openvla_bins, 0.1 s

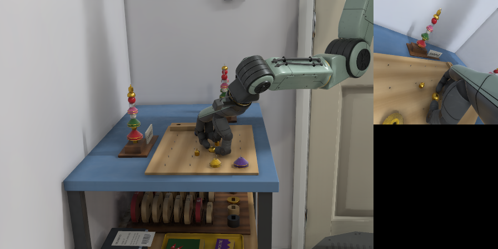R 71 72 1103, 0 94 34, -56 -28 78, 16, tips 22 32 129, 23 80 131, 8 53 89, -13 48 80. Base. Camera 1155, -4 -96 -29

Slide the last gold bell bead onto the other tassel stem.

128 128 128 128 128 128 20 128 128 128 128 128 128 128 128 128 128 128 128 128 128 128
